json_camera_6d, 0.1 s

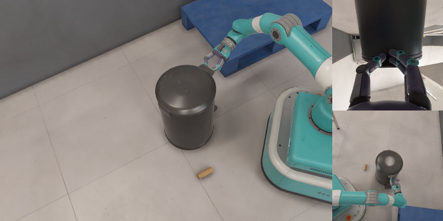R 179 -179 1281, -64 77 3, 69 59 -42, 6, tips 0 -10 122, 10 10 123, -10 9 123. Camera 1360, -10 -50 -86
{"arm": {"position": [0.179, -0.179, 1.281], "rotation": [0.342, 0.252, 0.905, 0.688, 0.589, -0.424], "gripper": 0.006, "thumb": [0.000, -0.010, 0.122], "index": [0.010, 0.010, 0.123], "middle": [-0.010, 0.009, 0.123]}}

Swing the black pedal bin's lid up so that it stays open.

{"arm": {"position": [0.175, -0.192, 1.256], "rotation": [0.341, 0.252, 0.905, 0.689, 0.588, -0.424], "gripper": 0.006, "thumb": [0.000, -0.011, 0.122], "index": [0.010, 0.010, 0.123], "middle": [-0.010, 0.009, 0.122]}}
